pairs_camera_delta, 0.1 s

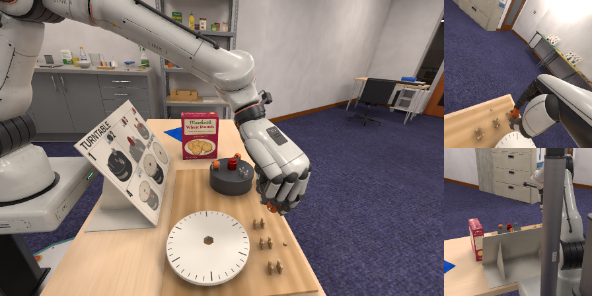R 118 124 459, -5 89 44, 70 35 -63, 11, tips 21 44 177, 22 88 178, 10 64 89, -14 60 79, -31 60 72. Base. Camera 1208, 5 -89 -45

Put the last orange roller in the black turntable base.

position x=-2 y=-11 z=+16 rotation rx=+0.3 ry=-6.1 rz=-3.5 grip=-11 thumb thumb_x=+1 thumb_y=+11 thumb_z=-3 index index_x=+1 index_y=-11 index_z=-3 middle middle_x=+0 middle_y=+0 middle_z=+0 ring ring_x=+0 ring_y=+0 ring_z=+0 little little_x=+1 little_y=+0 little_z=+0 | base forward=+0 left=+0 turn_left=+0.0
